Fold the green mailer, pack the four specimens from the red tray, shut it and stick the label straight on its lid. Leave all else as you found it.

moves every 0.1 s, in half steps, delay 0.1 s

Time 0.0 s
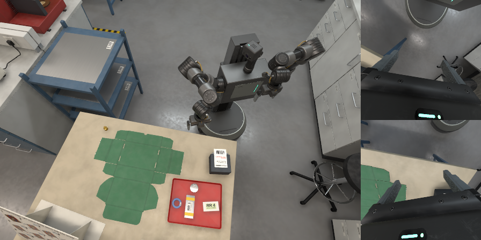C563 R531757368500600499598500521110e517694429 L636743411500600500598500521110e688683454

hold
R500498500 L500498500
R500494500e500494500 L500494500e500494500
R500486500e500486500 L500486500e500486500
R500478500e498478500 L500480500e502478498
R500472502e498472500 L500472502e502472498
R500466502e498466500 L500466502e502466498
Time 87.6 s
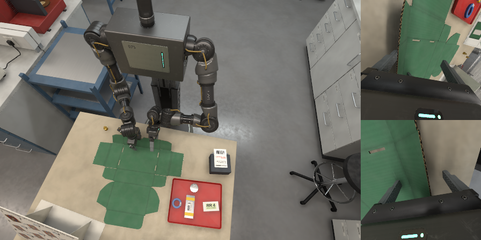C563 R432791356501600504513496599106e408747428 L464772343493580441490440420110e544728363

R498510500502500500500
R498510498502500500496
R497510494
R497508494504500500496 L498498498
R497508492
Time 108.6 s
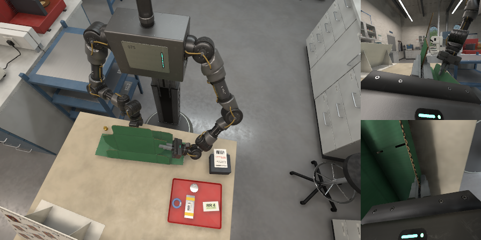C563 R433780366497593463511537592003e370741428 L474748337406467509500526597003e575722372

L498510520
hold
hold
L495502509506504499500
hold
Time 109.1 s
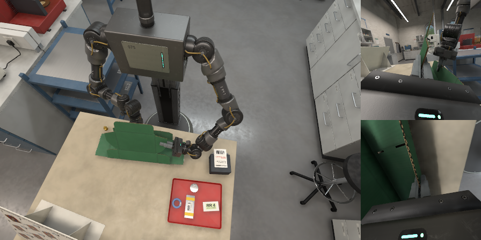C563 R433779366497593463511537592003e370741428 L474750340406468514503533594004e575721371

R501492494496504502500 L494500503
R503486494492504503500 L493498493
R501476490488504503500 L492498483506506499500
R500466480486502504500 L491496479
R499460472484502504500 L493496475
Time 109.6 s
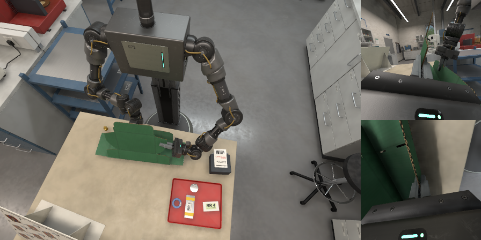C563 R434777366496591460512540591003e367739423 L474749338407467515503533594003e574721369

R498458468484502504500 L493496475508504499500
R497466472486502504500e486474445 L491498475
R500480482 L489498477
L490498483
hold
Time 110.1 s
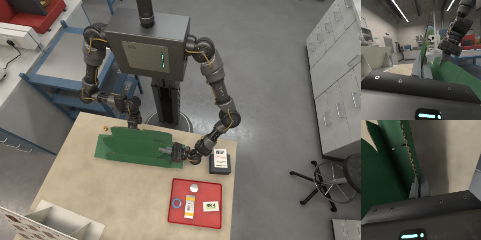C563 R433769361494587451512549586003e363734413 L473748331407468515504532595002e571721366

hold
R502498498
hold
R502500498 L496502502506504499500
R504514498504500502500 L497498488514504498500
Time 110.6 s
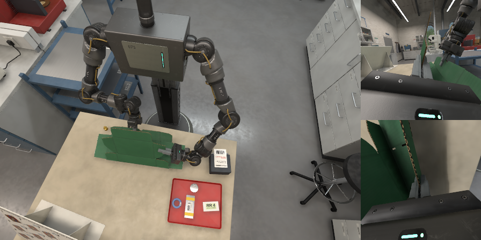C563 R433769361494587451512549586003e364734412 L473748329407468515504531595002e570721365

R508530499510500501500 L499494474524502497500
R514540500514500500500 L502494464528502497500
R516540498512500499500 L505496459530502496500
R514540496512500499500 L505498453530502496500
R511540495510500499500 L502502451532502496500
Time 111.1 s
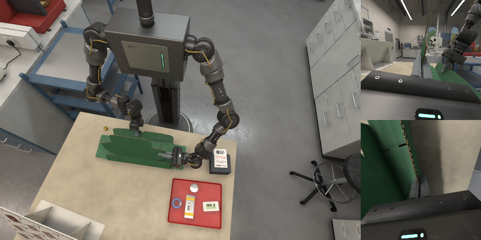C563 R435776361495591458513542590003e370739419 L474747322406468510505516599002e569721365

R511536495510500501500 L499504454532502498500
R511528495508500501500 L497506458530502498500
R508516497506500499500 L497504460528502497500
L498504462526500497500
L497502476520500500500
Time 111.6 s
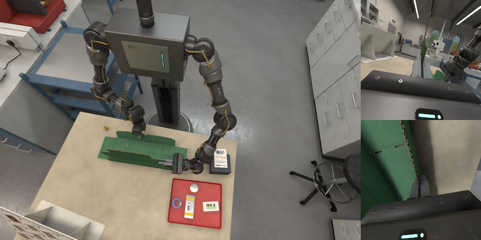C563 R438784360495594466514535593003e378743425 L475748311405469504506493600002e564721362

R500500500
hold
hold
hold
L498500500502502502540
L498500500502502502540
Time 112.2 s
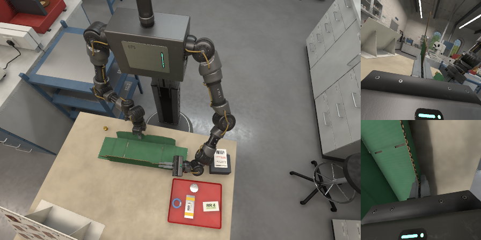C563 R438784360495594466513535593003e378743425 L475748308405470501505486599002e563721361

L498500500502500502540
L500500500502500502540
L500500502502500500540
L500500502500500500540
L500500500500500500529
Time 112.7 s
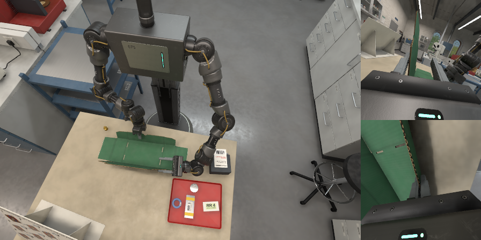C563 R438784360495594466513535593003e378743424 L474748308405469501506485599061e562721361

hold
L500500500
hold
hold
hold
L498502486510500499500
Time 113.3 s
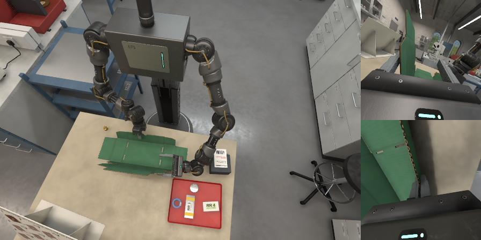C563 R438784360495594466513535593003e378743425 L475748308405469501506485599090e562721361

L499506474520500498500
L498506466524500495500
L498506462526500495500
L496510452530500495500
L494518446536500494500
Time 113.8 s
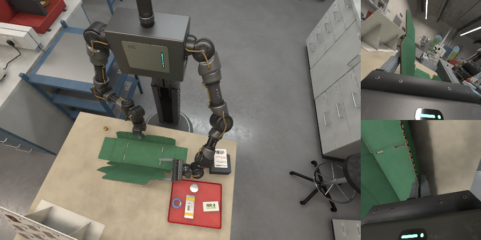C563 R438784360495594466513535593003e378743424 L474749301404472496505468594090e559721359

L494520448536500494500
L493516457530500496500
L497510474518500498500
hold
hold
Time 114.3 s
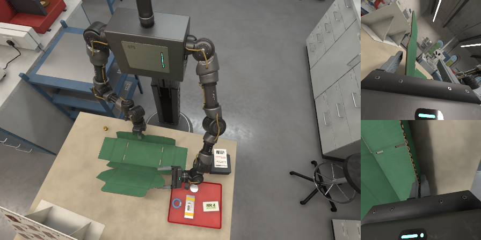C563 R438784360495594466513535593003e378743424 L473753290403477490505446584090e549719353

L500500500
hold
hold
R500498496510500499500 L515488490501508488500
R499498494520500498500 L530478482499514476500
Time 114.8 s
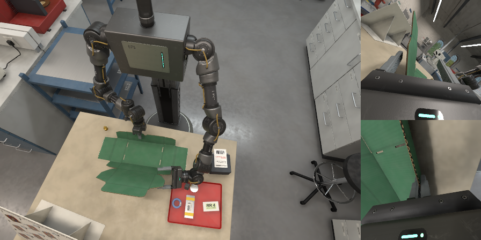C563 R438784360495594466513534593003e378743424 L473753290403477491504446584090e548719353

R502500496526500497500 L543468475498518468500
R501502494526502497500 L544472477498520468500
R501502494526502497500 L541468475498522468500
R499500492524500497500 L536470478498520470500
R497500492524500497500 L522480483500512480500
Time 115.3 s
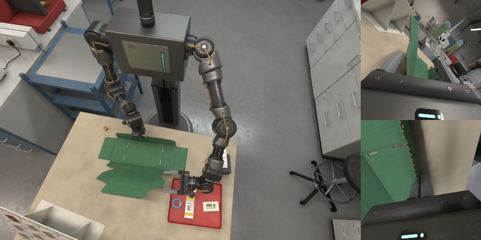C563 R438784358498599486514514598003e397747430 L483746285400503507504446584090e557703343

R497498494522500497500
R500498498514502498500
hold
R500502500502500500500
hold
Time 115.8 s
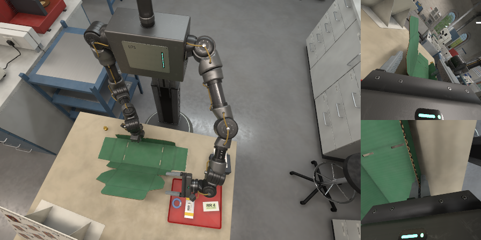C563 R438784357500600498514503599003e405747427 L485744283401509510504446584090e557697339

hold
L507506505507494491460
R500500500 L513510511514486480460
L520512514517482476460e572496528
L520512514519480476460
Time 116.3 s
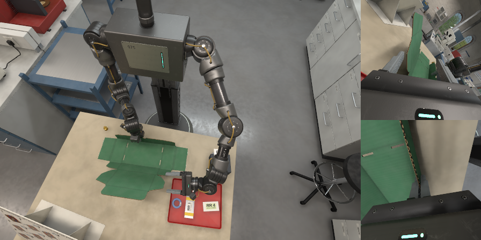C563 R438784357500600498514502599003e405747427 L487746285402519504491440579069e566696342

L518514512519482474460
L518514512519482474460
L517512510519482474460
L518514512519480476466
L518514512519480476500
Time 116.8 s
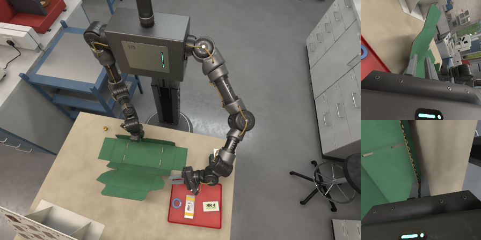C563 R438784357500600498513502599003e405747427 L491749287408538494468433566013e577695348

L518514512519480476500
L515514510517482476500
L515514510519482476500
L517512510519482474500
L518512512519482474500
